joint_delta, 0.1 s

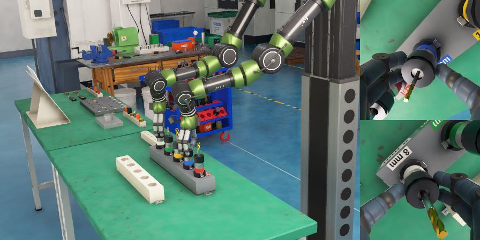R joints 0 28 57 -22 -101 -55, 622 -236 124, 13 18 -98, 57 79 22, 33, tips 0 -26 145, 12 24 147, -12 25 146. L joints -17 37 43 22 -96 53, 627 34 125, 18 13 -98, -78 -59 -22, 33, tips 0 26 145, 12 -24 146, -12 -25 146. Torso joints 844. Base. Camera 1397 1587 781, -41 -86 -29, -89 45 -6

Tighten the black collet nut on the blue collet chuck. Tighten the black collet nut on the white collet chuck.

R512521465640408870485t500504499i500497499m500497500 L491532442360420139486t500494499i500504499m500504499 B500500500
